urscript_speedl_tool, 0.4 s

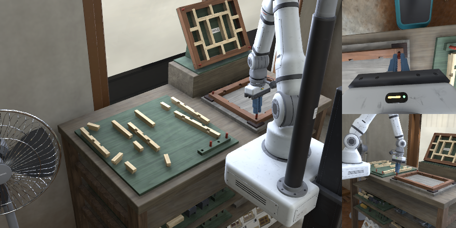R 381 908 1440, 9 99 -11, -78 0 -63, 9. Camera 996, 1 54 84, 100 -1 0

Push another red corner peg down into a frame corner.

speedl(in_tool([-0.003, -0.001, 0.015, 0.00, 0.00, 0.00]), a=5)
rq_move(255)
